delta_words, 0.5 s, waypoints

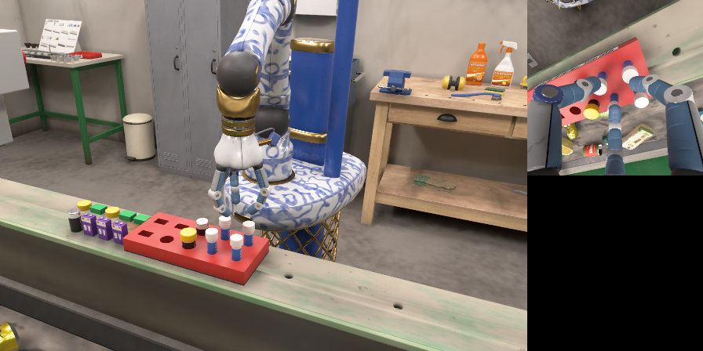R -41 380 716, -1 100 1, 21 1 -98, 40, tips 0 -28 146, 24 14 146, -24 14 147. Base. Camera 492, 1 40 91, 100 -2 0

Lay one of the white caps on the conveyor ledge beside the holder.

R right 21 down 19 near 9 cw 5 tipright 1 open 1t500500500i500500500m500500500 B500500500
